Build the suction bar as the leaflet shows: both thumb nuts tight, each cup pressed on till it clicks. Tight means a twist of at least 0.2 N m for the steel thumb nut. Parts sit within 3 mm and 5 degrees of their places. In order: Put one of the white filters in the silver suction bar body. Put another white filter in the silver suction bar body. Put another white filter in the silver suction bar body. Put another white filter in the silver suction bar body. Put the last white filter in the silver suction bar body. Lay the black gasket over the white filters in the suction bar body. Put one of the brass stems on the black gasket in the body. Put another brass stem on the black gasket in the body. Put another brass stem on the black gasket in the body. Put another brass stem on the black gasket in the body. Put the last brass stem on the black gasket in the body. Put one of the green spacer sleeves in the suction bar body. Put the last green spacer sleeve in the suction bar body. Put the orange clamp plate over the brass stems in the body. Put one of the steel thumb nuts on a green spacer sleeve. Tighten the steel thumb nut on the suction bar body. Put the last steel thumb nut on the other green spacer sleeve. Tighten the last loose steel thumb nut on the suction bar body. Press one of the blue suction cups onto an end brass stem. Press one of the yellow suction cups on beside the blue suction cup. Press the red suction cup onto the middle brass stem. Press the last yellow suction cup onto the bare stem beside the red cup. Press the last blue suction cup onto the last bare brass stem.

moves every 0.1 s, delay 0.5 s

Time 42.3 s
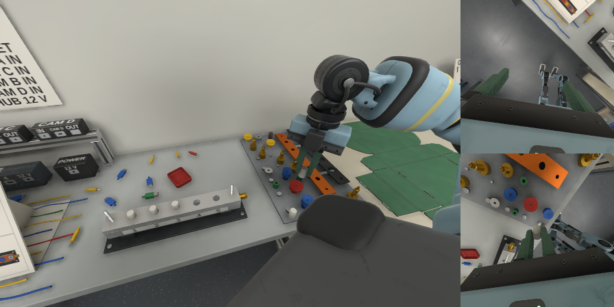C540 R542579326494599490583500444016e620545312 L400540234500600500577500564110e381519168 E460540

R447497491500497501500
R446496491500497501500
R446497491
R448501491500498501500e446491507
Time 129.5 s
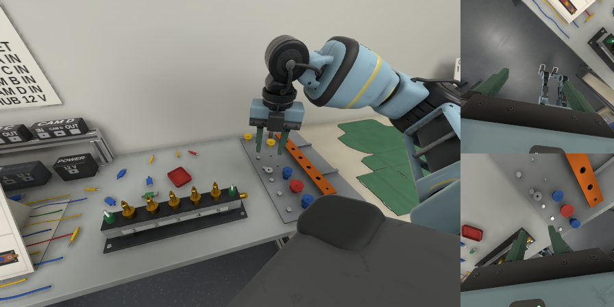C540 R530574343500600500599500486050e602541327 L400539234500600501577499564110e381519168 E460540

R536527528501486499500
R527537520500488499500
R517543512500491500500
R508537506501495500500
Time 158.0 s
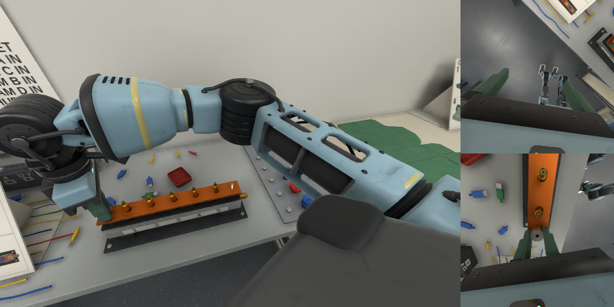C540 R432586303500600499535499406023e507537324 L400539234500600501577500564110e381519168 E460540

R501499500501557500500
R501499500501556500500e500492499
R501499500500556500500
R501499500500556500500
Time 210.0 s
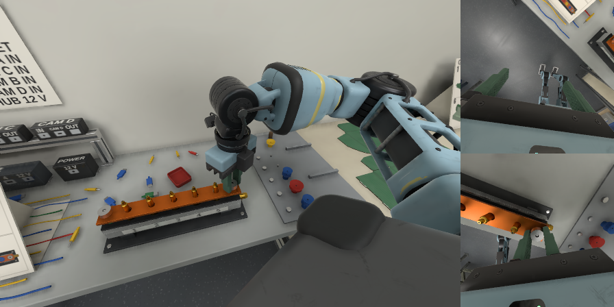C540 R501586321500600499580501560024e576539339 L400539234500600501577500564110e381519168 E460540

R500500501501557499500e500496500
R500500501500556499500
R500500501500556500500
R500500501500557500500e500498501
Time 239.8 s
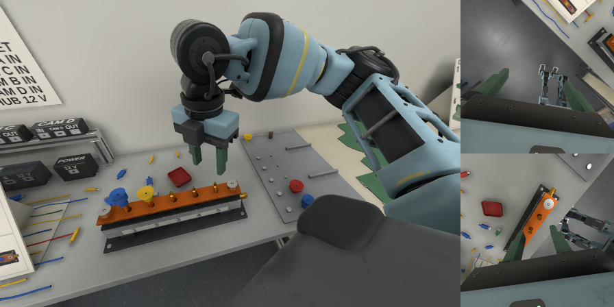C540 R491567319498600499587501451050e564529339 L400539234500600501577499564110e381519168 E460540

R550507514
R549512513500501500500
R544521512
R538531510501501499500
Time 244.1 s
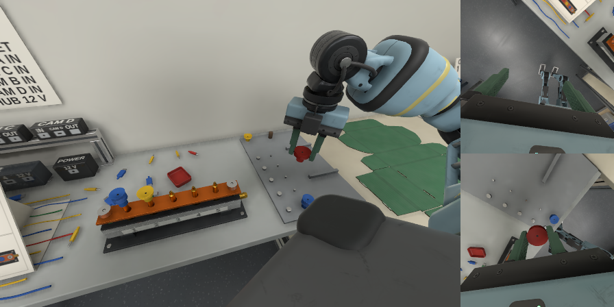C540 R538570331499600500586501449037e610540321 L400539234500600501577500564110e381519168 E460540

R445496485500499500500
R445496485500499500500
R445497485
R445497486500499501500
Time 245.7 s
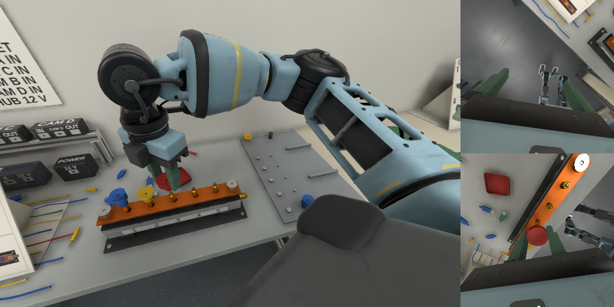C540 R466573312500600499588500453037e538529337 L400539234500600500577500564110e381519168 E460540

R501503500
R501507500
R501508500
R500506500
R500506500
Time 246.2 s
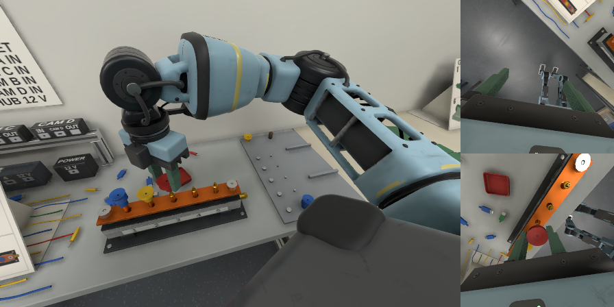C540 R466573312500600499588500453037e539530338 L400539234500600501577500564110e381519168 E460540

R500508500
R501510500
R501510500
hold
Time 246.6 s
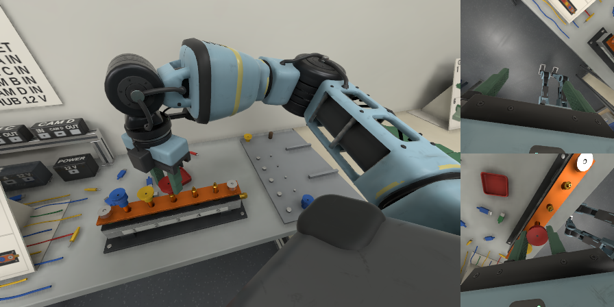C540 R467576312500600499588500453037e539531338 L400539234500600501577500564110e381519168 E460540

hold
hold
R501503500
R501500500
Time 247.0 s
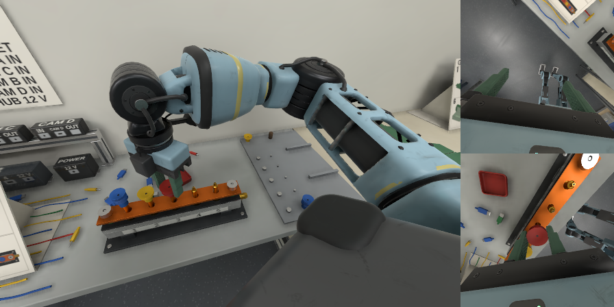C540 R466578312498600500588501453037e539533338 L400539234500600501577500564110e381519168 E460540

R501499500
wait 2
R501499500500500499514
R501499500500500499511
hold
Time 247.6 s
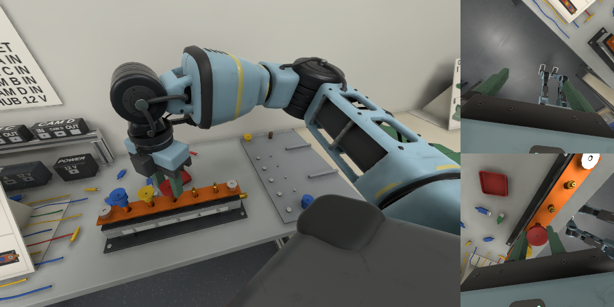C540 R466578312499600500588501453037e539533338 L400540234500600500577500564110e381519168 E460540

hold
R500492500
R500477500
R505470509500497499500
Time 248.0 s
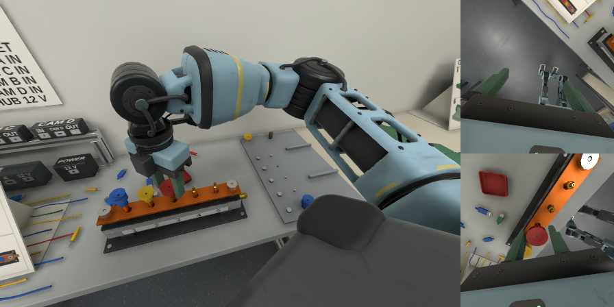C540 R467578312499600500588501453049e539533338 L400539234500600501577500564110e381519168 E460540

R515474526502493499500e518487501
R524484541503491499500e530494504
R528494546503491499500e531500504
R528500547503491498496
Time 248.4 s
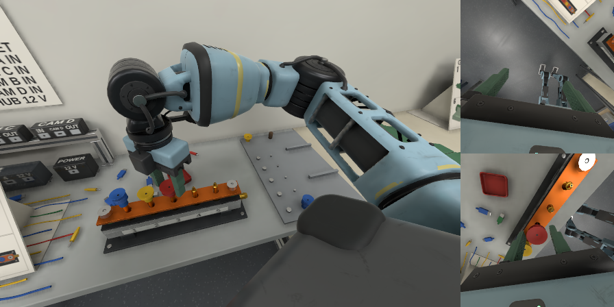C540 R467574312499600500588500453048e539530338 L400539234500600500577500564110e381519168 E460540

R527501547503490499500
R527501547503490499500
R528502547503491499500
R528502547504490499500
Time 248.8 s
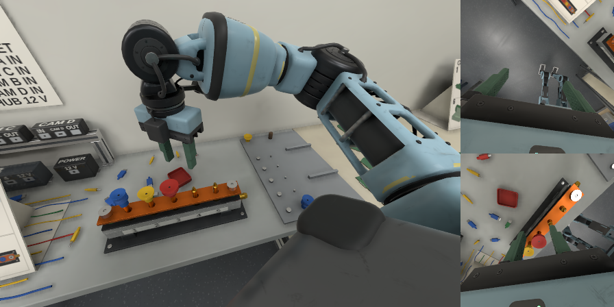C540 R475566327501600503593500464048e549527339 L400539234500600501577500564110e381519168 E460540

R527502547504490499500e524501498
R527502547504490499500
R527501548504491500500
R527503547503491500500
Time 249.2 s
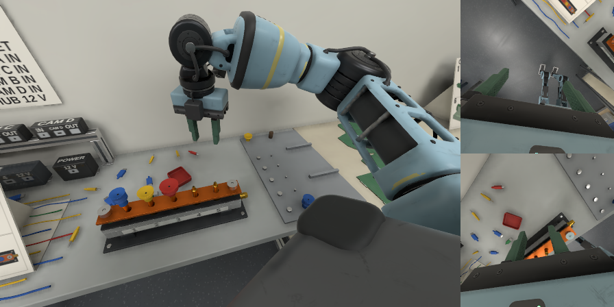C540 R487566347501600507597500477044e562530340 L400539234500600501577499564110e381519168 E460540

R527503547503490500500
R527507546504490500500
R526513544504490500500
R523522541504490500500
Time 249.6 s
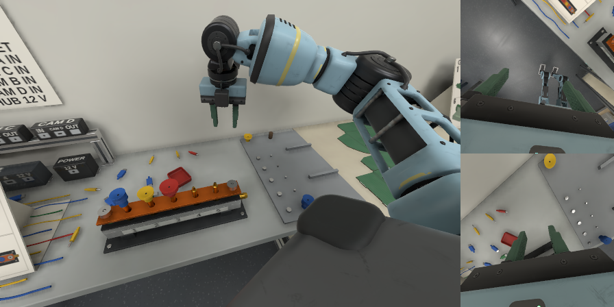C540 R498567365501599512600501490044e569531339 L400539234500600501577500564110e381519168 E460540

R519532535504490500500
R514541526503492500500
R509546516502494500500
R504543507502496501500
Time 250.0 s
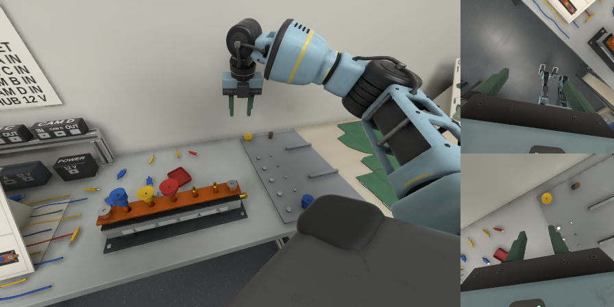C540 R509570385498599517600501504044e575534338 L400539234500600501577500564110e381519168 E460540

R501533502e505508499
R500521500
R500511500
R500505500
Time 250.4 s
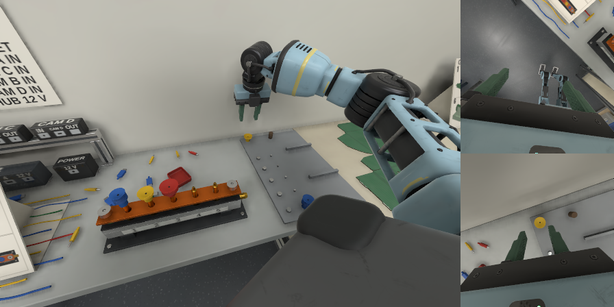C540 R517584398496598520599501517044e578539338 L400539234500600501577500564110e381519168 E460540

hold
hold
hold
R500506499500499500500
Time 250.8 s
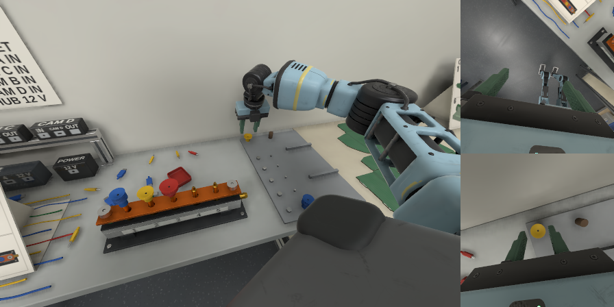C540 R518597399494597522598501520044e580544338 L400539234500600501577500564110e381519168 E460540

R500513499
R500515500
R500512500
R500508500
R500504500
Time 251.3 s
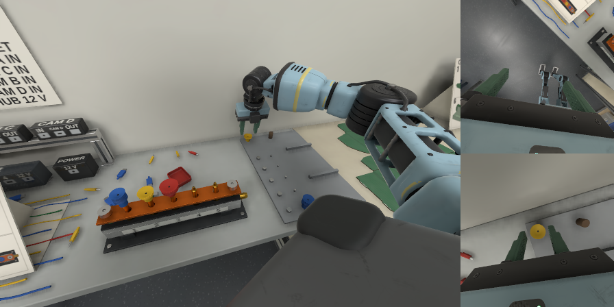C540 R518598399494597522598501520044e580545338 L400539234500600501577500564110e381519168 E460540

hold
hold
R500500499500500500480
hold
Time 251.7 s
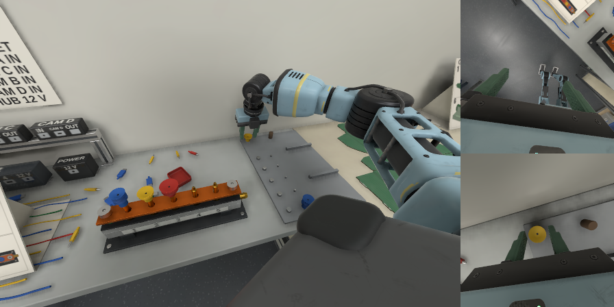C540 R518603399494597522598501520044e580546338 L400539234500600501577500564110e381519168 E460540

hold
hold
hold
R500500500500500500492
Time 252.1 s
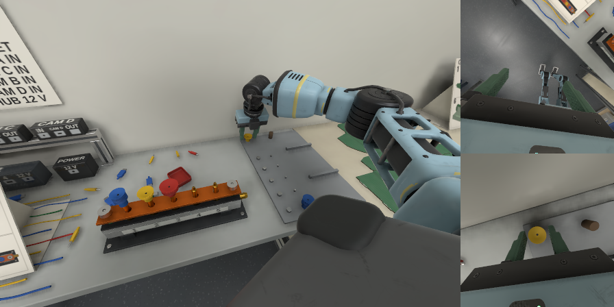C540 R518604399494597522598501520044e580546338 L400539234500600501577500564110e381519168 E460540

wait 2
R500486500
R500471501
R499456501
R499450500
R499446499500501499500
R498448495500503499500
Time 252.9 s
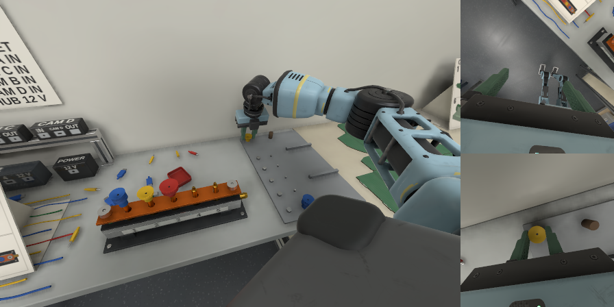C540 R518604399494597522598501520032e580546338 L400539234500600501577500564110e381519168 E460540

R491459480500508500500
R483474464500512500500e500487498
R478487454500514499500
R477493451499514500500
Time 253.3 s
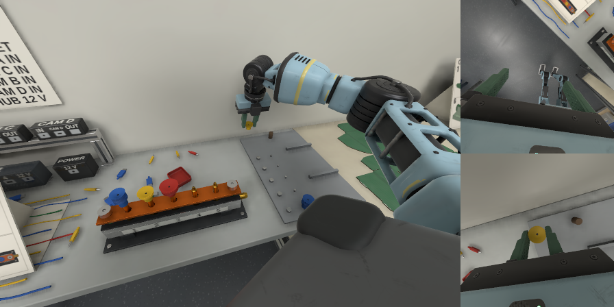C540 R517587399494597522598501520032e580541338 L400539234500600501577500564110e381519168 E460540

R477496450499514500500
R477496450499514500500
R476497450499514500500
R476497449499514500500e480490502
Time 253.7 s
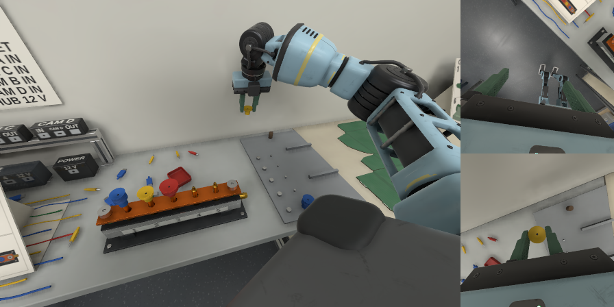C540 R514570391497597523600501510032e578535338 L400539234500600500577500564110e381519168 E460540

R476497450499514500500e478485501
R477496450499515500500e475479499
R477496450499515500500e475475497
R477497450500514500500e471478496
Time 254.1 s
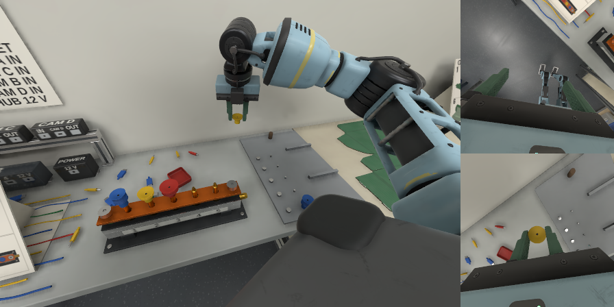C540 R504567370502597522599500489032e575533338 L400540234500600500577500564110e381519168 E460540

R477496450500514500500e469477494
R477499451499514500500e467477492
R478504453499511501500e468483492
R481512458499508500500e469493494
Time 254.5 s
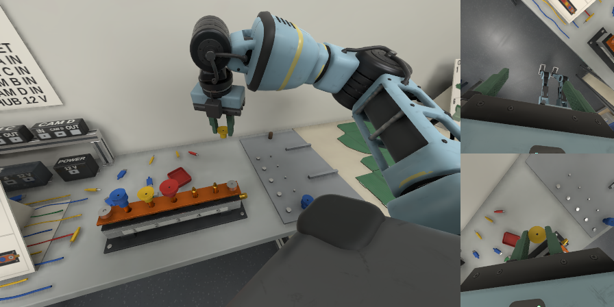C540 R494566349507598521595500468032e566527339 L400540234500600501577500564110e381519168 E460540

R488519474499505500500
R495521491
R500516499
R501508501
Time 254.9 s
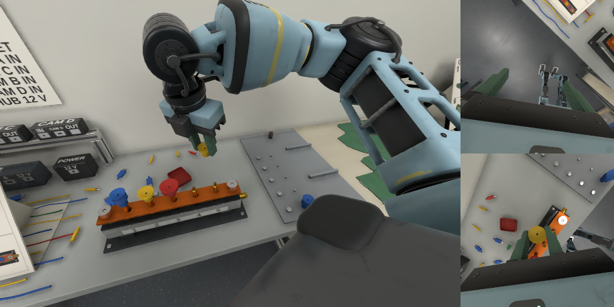C540 R484564327511598519586500449032e552517336 L400539234500600501577500564110e381519168 E460540

hold
R500501500
hold
hold
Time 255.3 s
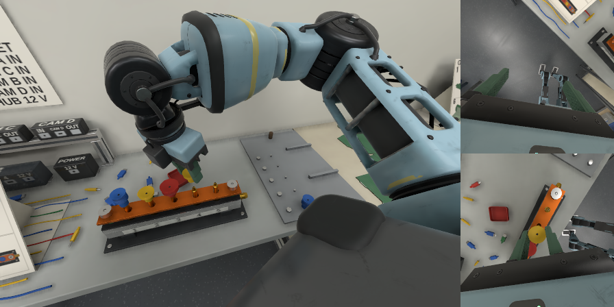C540 R479571315513598517582499442032e543517335 L400539234500600501577500564110e381519168 E460540

hold
R499504500501500500500
R499507500
R500507500
R500506500
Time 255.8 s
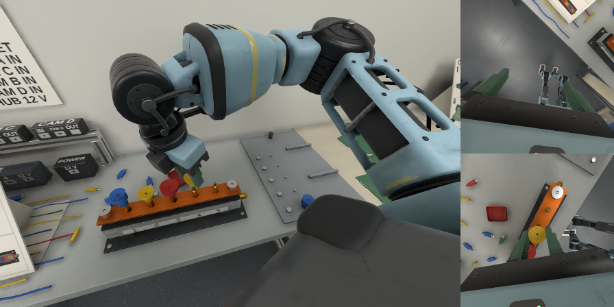C540 R479574315513598517582499442032e543518335 L400539234500600501577500564110e381519168 E460540

R500507500
R500509499
R500510500
R500509500
R500507500
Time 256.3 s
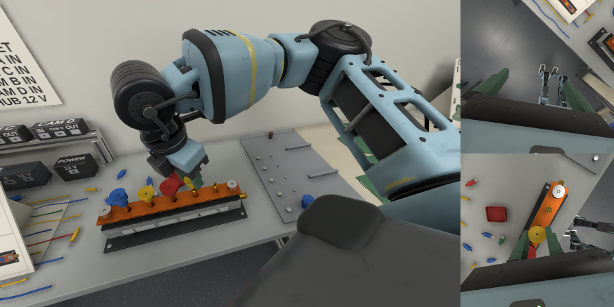C540 R479576315513598518582500442032e543519336 L400539234500600501577500564110e381519168 E460540

hold
hold
R500503500
R500499500
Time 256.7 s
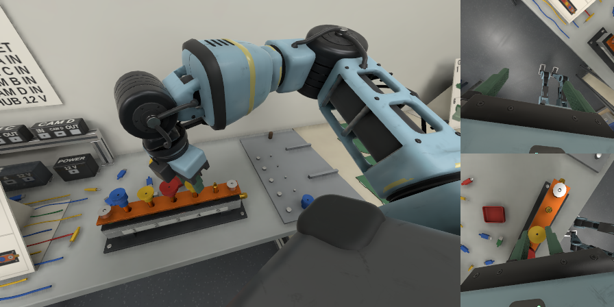C540 R479579315513598518582500442032e542520336 L400539234500600501577500564110e381519168 E460540

hold
hold
hold
hold
R500499500500500500515
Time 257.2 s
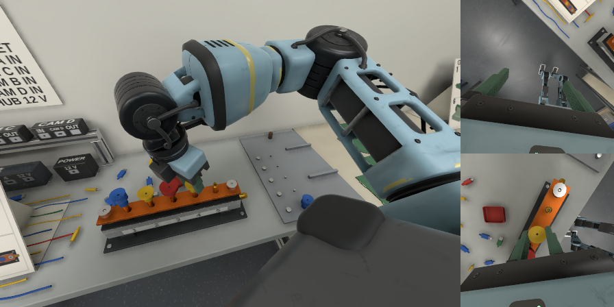C540 R478579315513597518582500442032e542520336 L400540234500600501577500564110e381519168 E460540

R500499500500500500508
hold
hold
R500492500
R500478500
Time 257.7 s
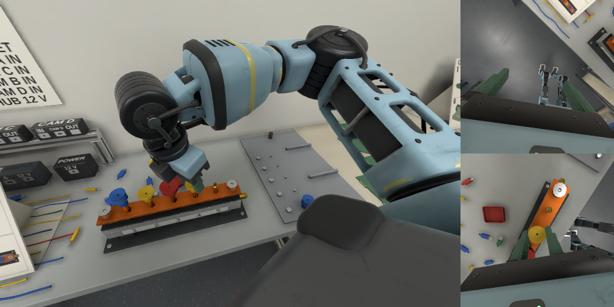C540 R479579315513598518582500442032e542520336 L400539234500600501577500564110e381519168 E460540

R509471501499499501500e514485497
R526473502497498502500
R541482503495498503500
R549493504495498503500
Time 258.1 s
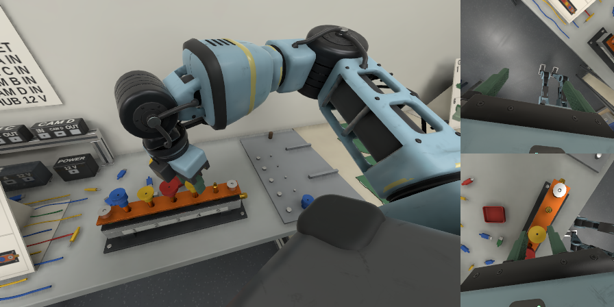C540 R479578315513598518582500442040e542520336 L400539234500600501577500564110e381519168 E460540

R551500504495497503500
R551502504494497503500
R551502504494497503500
R552502504495498503500e562520484
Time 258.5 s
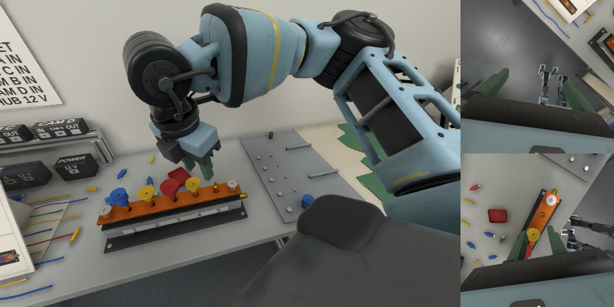C540 R486567316510598516583501444040e550516336 L400539234500600501577499564110e381519168 E460540

R552503504495498502500e560521479
R551504503494497502500
R550507503494497502500
R550513504495497503500
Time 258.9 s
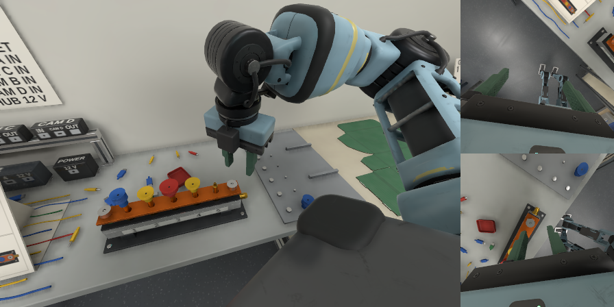C540 R510567318503600507585501448040e582524334 L400539234500600501577499564110e381519168 E460540

R546521504495498503500
R539531502495498502500
R529539501495498501500
R518544501496498501500
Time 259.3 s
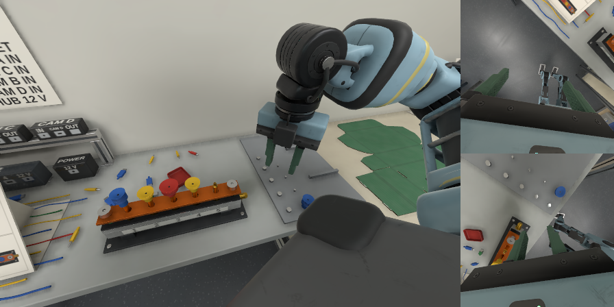C540 R532569319499600499587501451040e607535324 L400539234500600501577499564110e381519168 E460540

R509540500e512512482
R504530500
R501519500500500500500
R500511500
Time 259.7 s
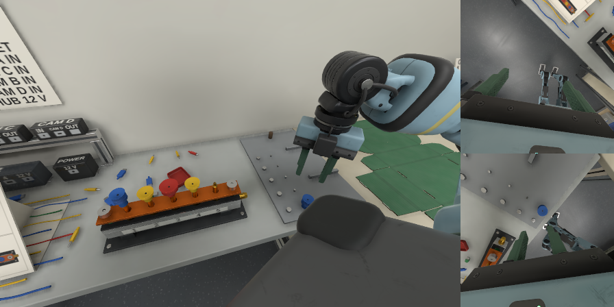C540 R548579320495600493589501454040e621545311 L400539234500600501577499564110e381519168 E460540

R500505500
hold
R500500500
hold
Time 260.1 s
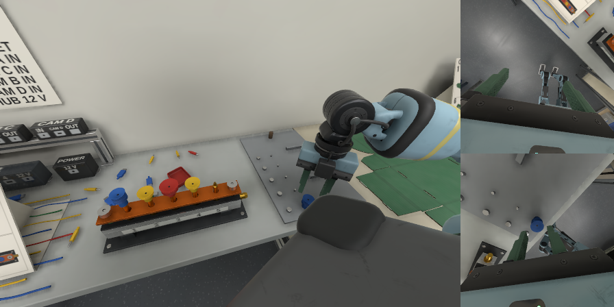C540 R552595320494599490589500455040e627551302 L400539234500600501577500564110e381519168 E460540

hold
R500507500
R500513500
R500514500
R500511500
R500507500
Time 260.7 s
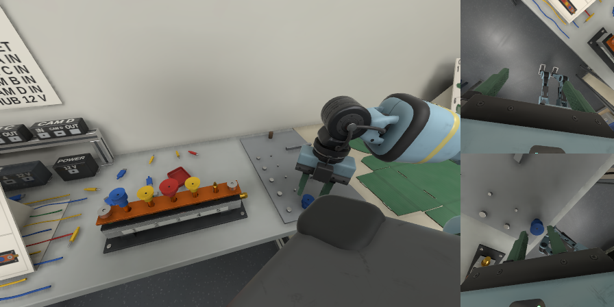C540 R552596320494599490589500455040e627551302 L400539234500600501577500564110e381519168 E460540

R500504500
hold
hold
R500500500500499501481
